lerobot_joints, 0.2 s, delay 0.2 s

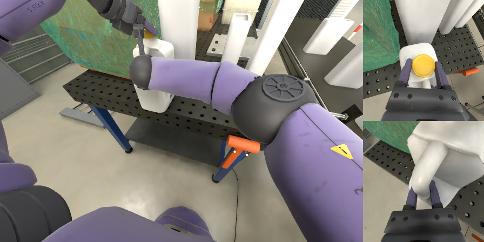R joints 105 -23 -101 58 -130 45 -111, 450 263 156, 69 52 -51, 61 -80 0, 24. L joints 127 61 -101 83 -81 55 4, 510 259 268, 75 -26 -61, -33 -94 0, 47. Torso joints 312. Camera 126 28 378, 60 19 -77, 31 -95 0
{"right_j1.pos": 105.3, "right_j2.pos": -23.0, "right_j3.pos": -100.7, "right_j4.pos": 57.9, "right_j5.pos": -129.8, "right_j6.pos": 45.4, "right_j7.pos": -111.4, "right_grip.pos": 36, "left_j1.pos": 127.0, "left_j2.pos": 60.9, "left_j3.pos": -101.0, "left_j4.pos": 83.2, "left_j5.pos": -80.7, "left_j6.pos": 55.2, "left_j7.pos": 4.0, "left_grip.pos": 69, "t1.pos": 312.0}

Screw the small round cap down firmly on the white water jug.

{"right_j1.pos": 105.3, "right_j2.pos": -22.8, "right_j3.pos": -100.7, "right_j4.pos": 58.3, "right_j5.pos": -130.2, "right_j6.pos": 45.3, "right_j7.pos": -110.9, "right_grip.pos": 0, "left_j1.pos": 119.1, "left_j2.pos": 56.0, "left_j3.pos": -92.0, "left_j4.pos": 62.5, "left_j5.pos": -58.5, "left_j6.pos": 66.6, "left_j7.pos": -34.3, "left_grip.pos": 55, "t1.pos": 312.0}
